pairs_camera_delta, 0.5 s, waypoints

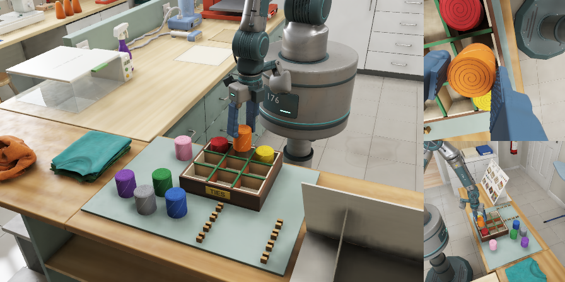R 109 -39 1123, 4 84 54, 81 -34 48, 51. Base. Camera 703, -4 -84 -53

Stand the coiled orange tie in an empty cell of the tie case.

position x=+0 y=+18 z=+11 grip=-8 | base forward=+0 left=+0 turn_left=+0.0
